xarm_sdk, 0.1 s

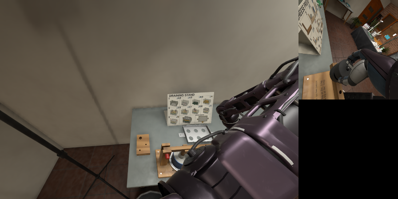R 47 -546 306, 0 0 -100, -98 -18 0, 48, tips 14 9 105, 20 70 105, 5 69 106, -8 36 47, -18 35 42. Base. Head -38 42. Camera 115 -57 813, 59 -46 -67, -62 -79 0
arm.set_servo_cartesian([46.8, -545.8, 306.4, 179.9, 0.0, -79.7])
arm.set_gripper_position(501)
arm.move_thumb(14.4, 9.2, 104.6)
arm.move_index(20.4, 69.5, 105.4)
arm.move_middle(4.8, 69.2, 105.7)
arm.move_ring(-8.4, 36.1, 46.6)
arm.move_little(-18.4, 34.8, 42.4)
base.move(0.0, 0.0, 0.0)
head.move(-38.1, 42.0)

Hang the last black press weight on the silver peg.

arm.set_servo_cartesian([46.5, -545.0, 302.9, 179.9, 0.0, -79.7])
arm.set_gripper_position(348)
arm.move_thumb(15.5, 43.2, 95.6)
arm.move_index(18.2, 52.5, 103.2)
arm.move_middle(5.4, 50.7, 100.7)
arm.move_ring(-8.6, 35.4, 47.2)
arm.move_little(-18.2, 34.7, 42.4)
head.move(-38.0, 42.0)
